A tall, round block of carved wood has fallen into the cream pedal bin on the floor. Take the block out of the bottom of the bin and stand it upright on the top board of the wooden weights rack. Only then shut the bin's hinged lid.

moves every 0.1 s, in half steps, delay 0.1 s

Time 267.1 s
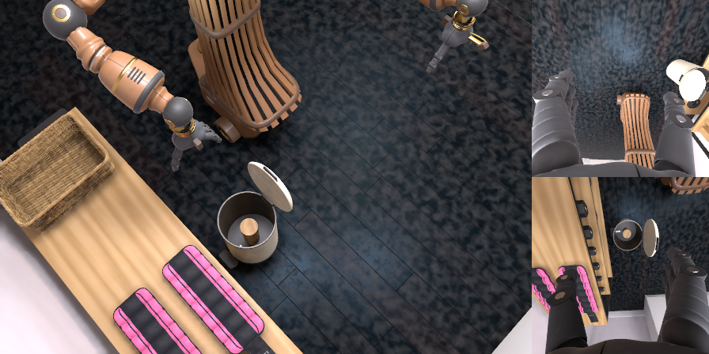C569 R430829395500600500572500569126t500425645i523574647m500574647r477574647e366737441 L622829473500600500428500431126t500576645i523426647m500426647r477426647e563780535

hold
R503500498
R512500496
R526504495
R537506492
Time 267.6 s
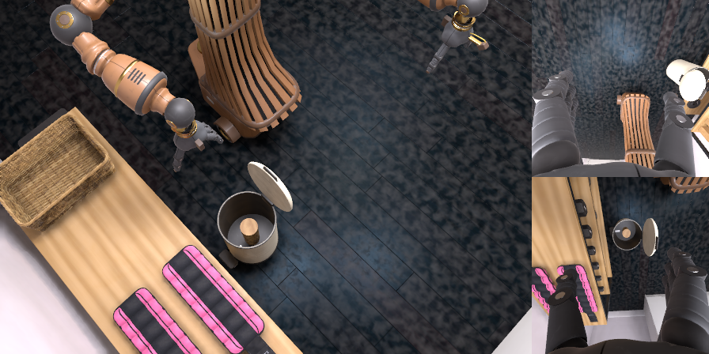C569 R433829394500600500572500569126t500425645i523574647m500574647r477574647e367753445 L622829473500600500428500431126t500576645i523426647m500426647r477426647e563780535

R544508488
R556510484
R568512483
R569510484
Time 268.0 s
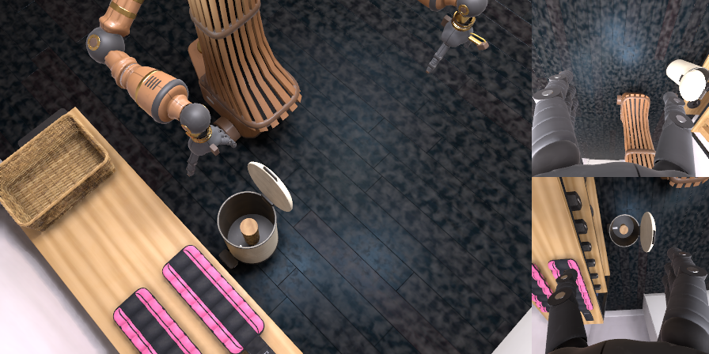C569 R445832391500600501572499569126t500425645i523574647m500574647r477574647e383780449 L622829473500600500428500431126t500576645i523426647m500426647r477426647e563780535

R560508486
R543506490 L498498501
R525504493
hold
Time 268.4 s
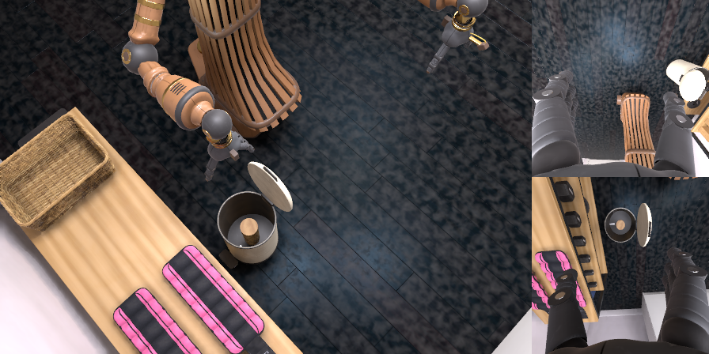C569 R455833388500600501572500569126t500425645i523574647m500574647r477574647e397790449 L622829473500600500428500431126t500576645i523426647m500426647r477426647e563780535

hold
R498500501
hold
hold
R500502500 L500502500
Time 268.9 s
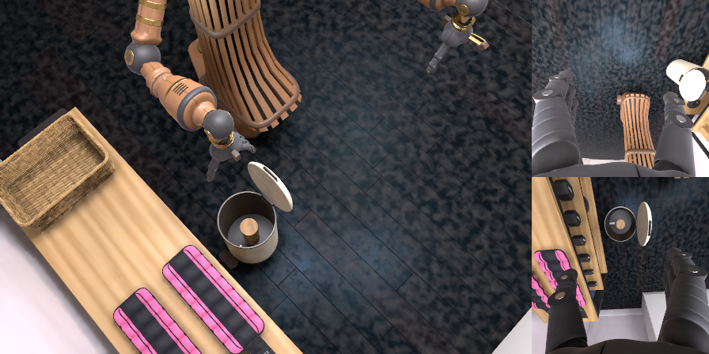C569 R455833388500600500572500569126t500425645i523574647m500574647r477574647e398790449 L622829473500600500428500431126t500576645i523426647m500426647r477426647e563780535

R500508500e500510500 L500508500e500510500
R500514500e500518500 L500514500e500518500
R500520500e500522500 L500522500e500524500
R500526500e500528500 L500526500e500528500
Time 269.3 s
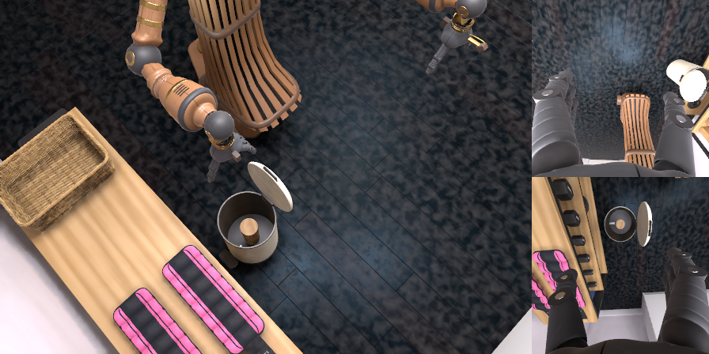C569 R456836388500600500572500569126t500425645i523574647m500574647r477574647e398793449 L622832473500600500428500431126t500576645i523426647m500426647r477426647e563784535

R500534500e500534500 L500534503e500536500
R500540500e500538500 L500538503e500540500
R500544500e501542502 L500544500e500540500
R498548501e501544504 L500550500e500542500
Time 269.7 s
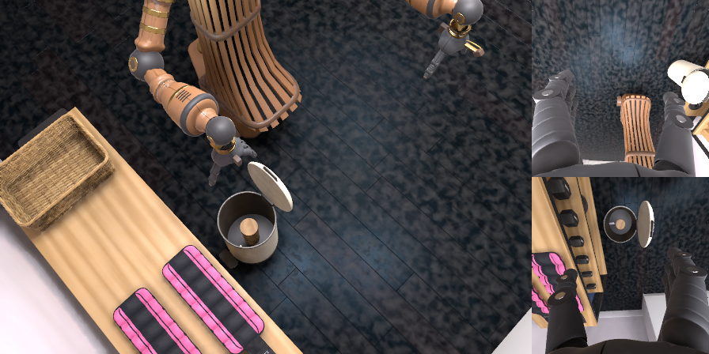C569 R456844388500600500572500569126t500425645i523574647m500574647r477574647e398802449 L622840473500600500428500431126t500576645i523426647m500426647r477426647e563792535

R498546501e500542503 L500546500e500542500
R500542500e500542500 L500540500e500540500
R500538500e500540500 L500536500e500540500
R501540502e500540500 L500540500e500540500
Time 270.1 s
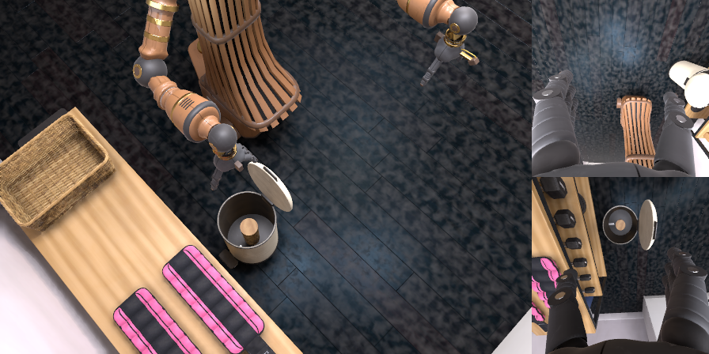C569 R455855388500600500572500569126t500425645i523574647m500574647r477574647e398811450 L622850473500600500428500431126t500576645i523426647m500426647r477426647e563801535

R501536502e500540500 L500538500e500540500
R500538500e499540498 L500538500e500542500
R499540498e499540498 L500540500e500542500
R498542501e500542500 L498542501e500542500
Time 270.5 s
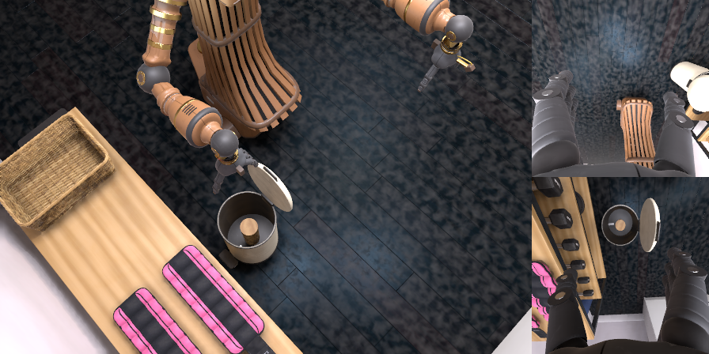C569 R456864388500600500572500569126t500425645i523574647m500574647r477574647e398821450 L622859473500600500428500431126t500576645i523426647m500426647r477426647e563811535

R500542500e500542500 L498542501e500542500
R500540500e500540500 L500540500e500542500
R500540500e500540500 L500540500e500540500
R500538500e500540500 L500538500e500540500
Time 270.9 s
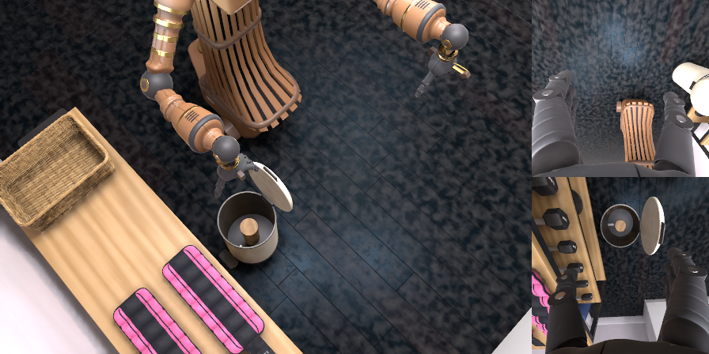C569 R456873388500600500572500569126t500425645i523574647m500574647r477574647e398830450 L622869473500600500428500431126t500576645i523426647m500426647r477426647e563820535

R500538503e500540500 L500538500e500540500
R498536501e499540498 L500538500e500540500
R500540500e500540500 L498540501e500542500
R500540500e501540502 L498540501e500542500
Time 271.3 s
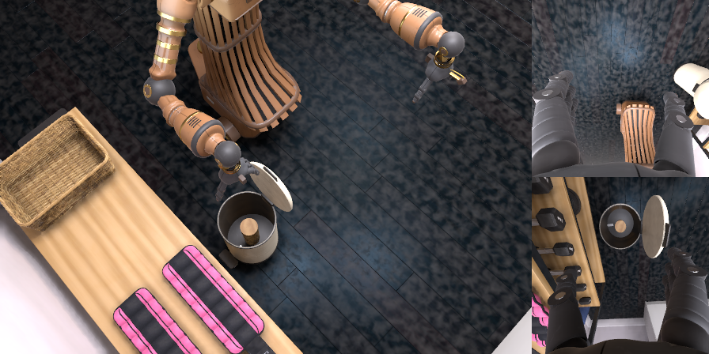C569 R455882388500600500572500569126t500425645i523574647m500574647r477574647e398839450 L622878473500600500428500431126t500576645i523426647m500426647r477426647e563829535

R500540500e500540500 L500538500e500540500
R500538500e500540500 L500538500e500540500
R500540500e500540500 L500540500e500540500
R500540500e500540500 L500540500e500540500
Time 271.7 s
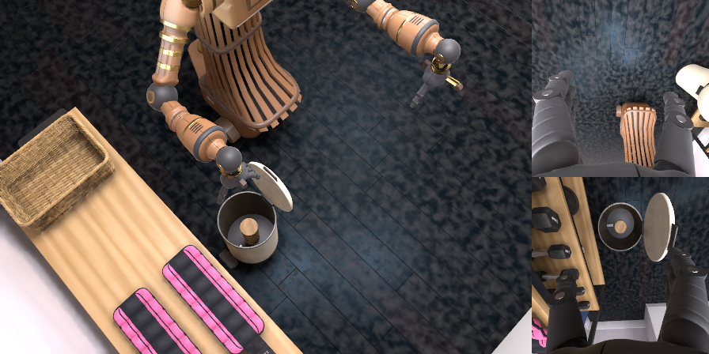C569 R456891388500600500572500569126t500425645i523574647m500574647r477574647e398848450 L622887473500600500428500431126t500576645i523426647m500426647r477426647e563838535

R498538501e500540500 L500538500e500540500
R500538500e500540500 L500538500e500540500
R500538500e500540500 L500538500e500540500
R501538502e500540500 L498538501e500542500
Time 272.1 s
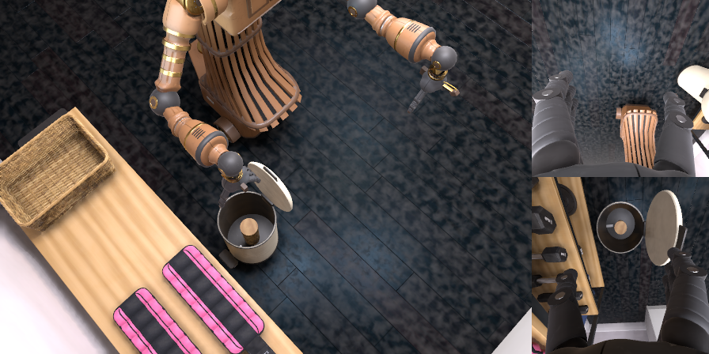C569 R456900388500600500572500569126t500425645i523574647m500574647r477574647e398857450 L622896473500600500428500431126t500576645i523426647m500426647r477426647e563847535

R498540501e500540500 L498540501e500542500
R498540501e500540500 L500542500e500540500
R500540500e500540500 L500540500e500540500
R500538500e500540500 L500536500e500540500
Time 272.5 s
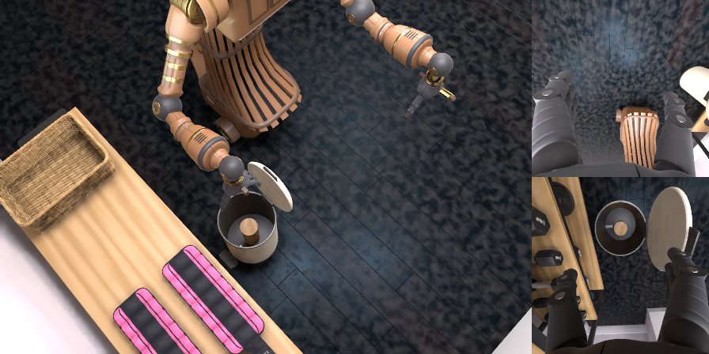C569 R455909388500600500572500569126t500425645i523574647m500574647r477574647e398866450 L622905473500600500428500431126t500576645i523426647m500426647r477426647e563856535

R500538500e500540500 L501538502e500540500
R500540500e500540500 L501540502e500540500
R500540500e500540500 L500538500e500540500
R500538500e500540500 L500538500e500540500
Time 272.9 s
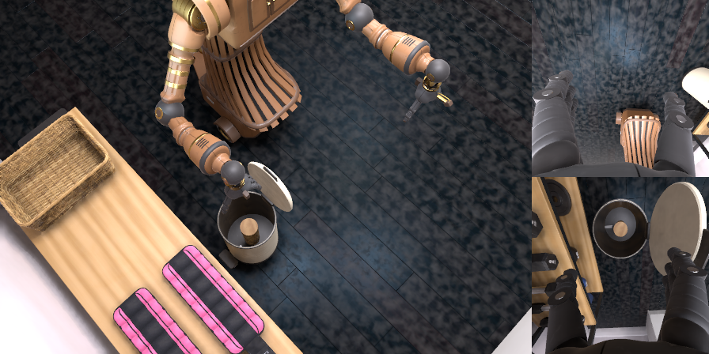C569 R456918388500600500572500569126t500425645i523574647m500574647r477574647e398875450 L622914473500600500428500431126t500576645i523426647m500426647r477426647e563865535

R500538500e500540500 L500540500e500540500
R500540500e500540500 L498540501e500542500
R498538501e500540500 L498538501e500542500
R500532503e499538498 L500532500e500540500
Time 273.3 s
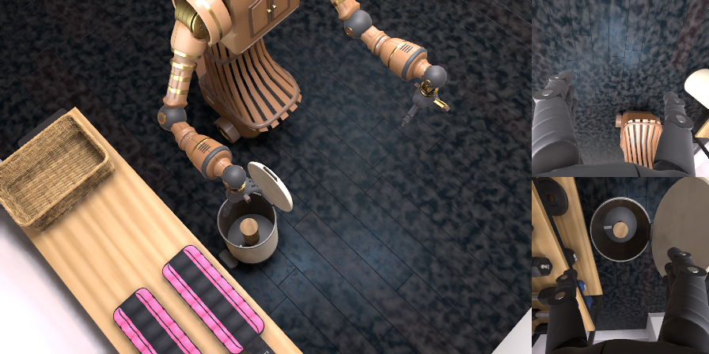C569 R456927388500600500572500569126t500425645i523574647m500574647r477574647e398884450 L622923473500600500428500431126t500576645i523426647m500426647r477426647e563874535

R500526500e498534497 L500526500e502536499
R500520500e499524498 L500520500e500526500
R500512500 L500514500
R498506501e500508500 Le500506500
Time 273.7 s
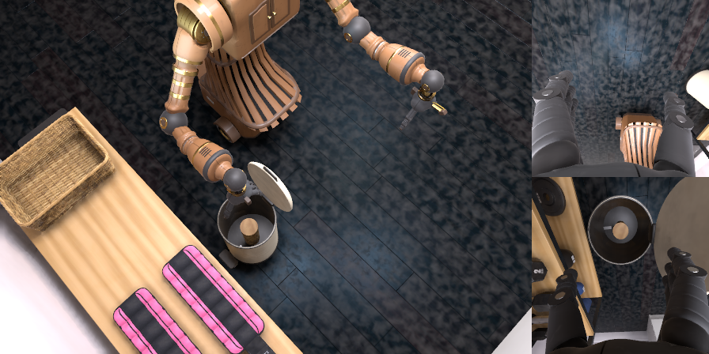C569 R456933388500600500572500569126t500425645i523574647m500574647r477574647e398889449 L622928473500600500428500431126t500576645i523426647m500426647r477426647e563880535

L498502501
R500502500
hold
hold
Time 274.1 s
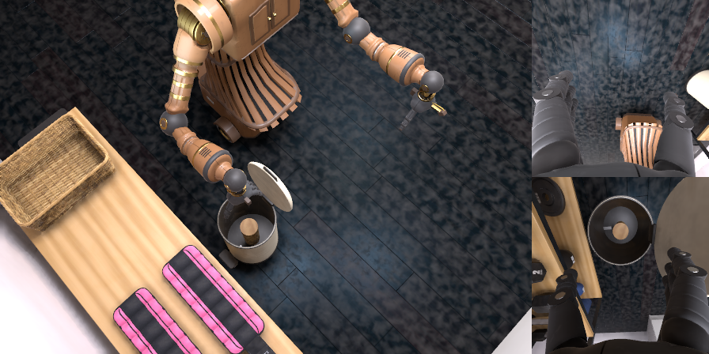C569 R456933388500600500572500569126t500425645i523574647m500574647r477574647e398890449 L622929473500600500428500431126t500576645i523426647m500426647r477426647e563880535

hold
R498502501 L500502500
R498510501e500510500 L500510500e500510500
R500522500e500524500 L500522500e500522500
R501532502e500534500 L500534500e500534500
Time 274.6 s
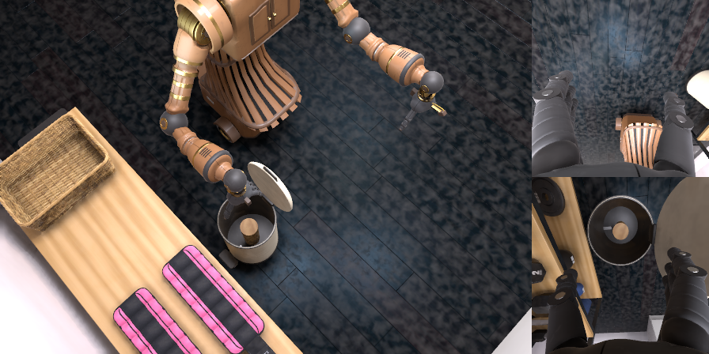C569 R455935388500600500572500569126t500425645i523574647m500574647r477574647e398892449 L622931473500600500428500431126t500576645i523426647m500426647r477426647e563883535

R500540500e501540502 L500540500e500540500
R500550500e502544503 L500548500e498542501
R500548500e502544503 L500548500e498542501
R500544500e501542502 L500544500e500542500
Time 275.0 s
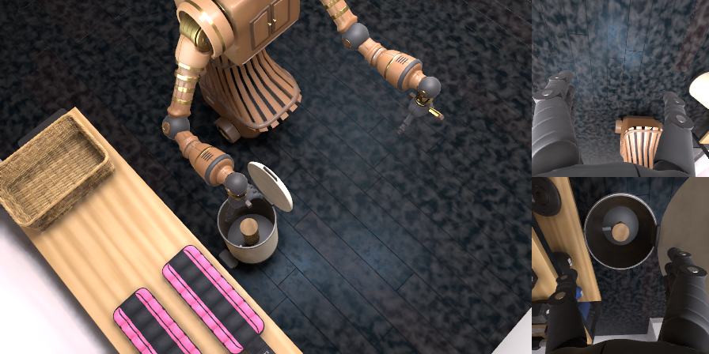C569 R456945388500600500572500569126t500425645i523574647m500574647r477574647e398902450 L622941473500600500428500431126t500576645i523426647m500426647r477426647e563892535

R500542500e500542500 L500540500e500542500
R500540500e500542500 L500540500e500542500
R500540500e500540500 L500540500e500542500
R500536500e500540500 L500538500e500540500
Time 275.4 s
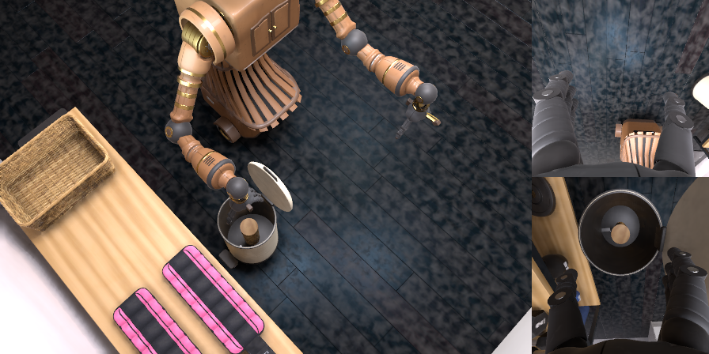C569 R456955388500600500572500569126t500425645i523574647m500574647r477574647e398911450 L622950473500600500428500431126t500576645i523426647m500426647r477426647e563901535

R500538500e500540500 L500538500e500540500
R500540500e500540500 L500540500e500540500
R500540500e500540500 L500540500e500540500
R500538500e500540500 L500538500e500542500
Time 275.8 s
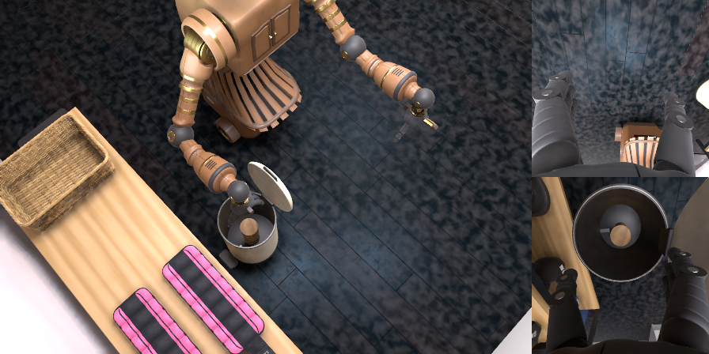C569 R456964388500600500572500569126t500425645i523574647m500574647r477574647e398920450 L622959473500600500428500431126t500576645i523426647m500426647r477426647e563910535

R500540500e500542500 L500540500e500542500
R500540500e500542500 L500540500e500542500
R498542501e498542501 L498542501e500542500
R498540501e498540501 L498540501e500542500
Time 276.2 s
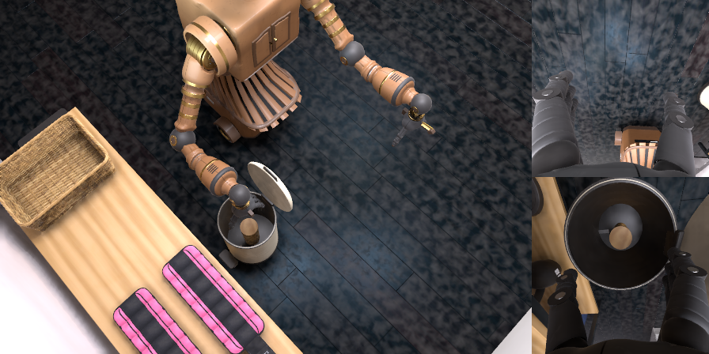C569 R456973388500600500572500569126t500425645i523574647m500574647r477574647e398930450 L622969473500600500428500431126t500576645i523426647m500426647r477426647e563920535

R500536500e500540500 L500536500e500540500
R500528500e499536496 L500528500e502538499
R500518500e498526497 L501518502e502528499
hold
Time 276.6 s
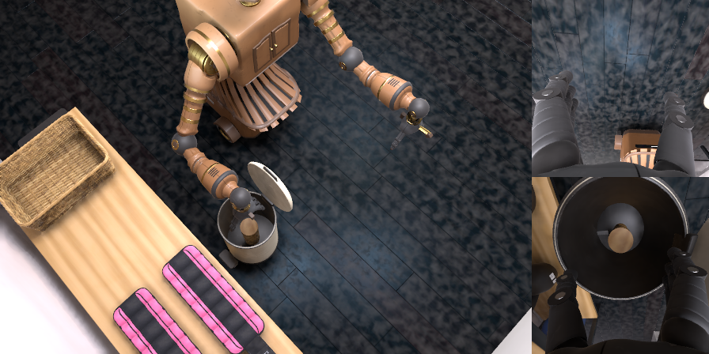C569 R455980388500600500572500569126t500425645i523574647m500574647r477574647e398937449 L622976473500600500428500431126t500576645i523426647m500426647r477426647e563928535

L500500500
hold
hold
hold
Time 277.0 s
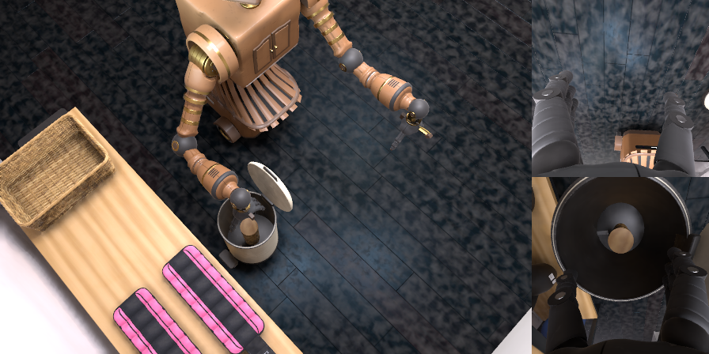C569 R455981388500600500572500569126t500425645i523574647m500574647r477574647e398937449 L622976473500600500428500431126t500576645i523426647m500426647r477426647e563928535

R500508500
R500516500
R500526500
R500536500
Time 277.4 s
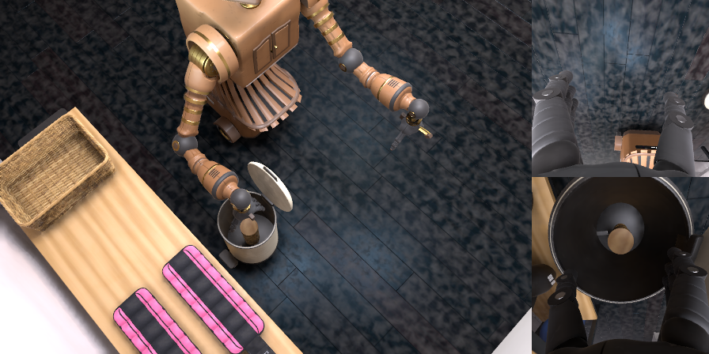C569 R455983388500600500572500569126t500425645i523574647m500574647r477574647e399939450 L622976473500600500428500431126t500576645i523426647m500426647r477426647e563928535

R500550500
R500560500
R500566500
R500572500
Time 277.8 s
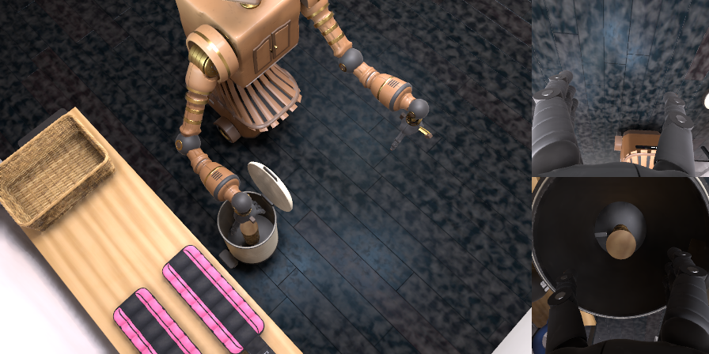C569 R456995388500600500572500569126t500425645i523574647m500574647r477574647e402943454 L622976473500600500428500431126t500576645i523426647m500426647r477426647e563928535

R501578502
R502580503
R501578502
R500574500
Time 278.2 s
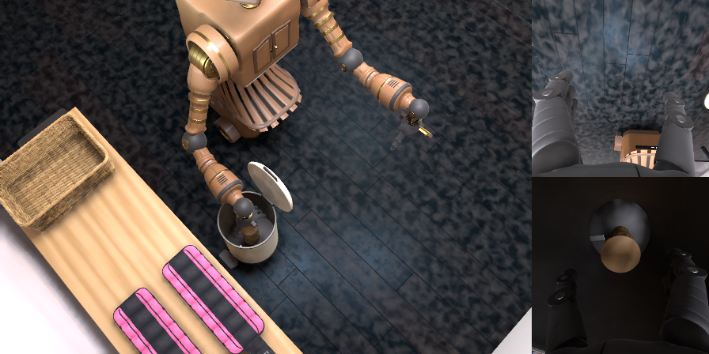C569 R456999388500600501572500569126t500425645i523574647m500574647r477574647e408948458 L622976473500600500428500431126t500576645i523426647m500426647r477426647e563928535

R500568500
R499562498
R499552498
R498542501
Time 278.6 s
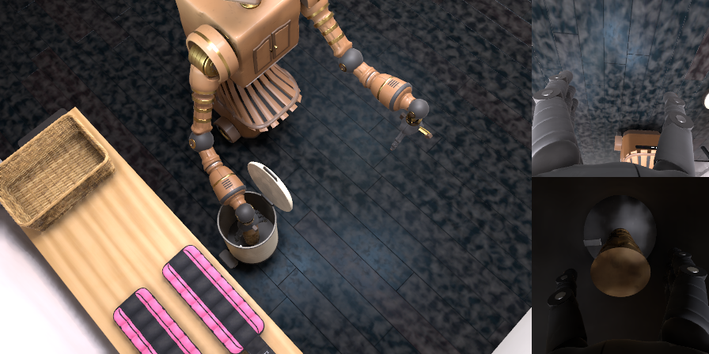C569 R456999388500600501572500569126t500425645i523574647m500574647r477574647e414950459 L622976473500600500428500431126t500576645i523426647m500426647r477426647e563928535

R498528501
R500514500
R500506500
hold
